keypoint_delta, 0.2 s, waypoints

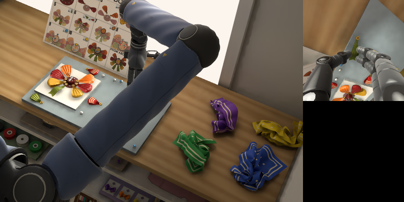R 45 1358 1355, -2 99 -10, -6 -10 -99, 12, tips 0 -17 177, 15 18 179, -15 17 178. Camera 1416, 6 73 68, 100 -8 0

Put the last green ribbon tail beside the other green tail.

R495477500499498488502500512t500506498i500495498m500495498
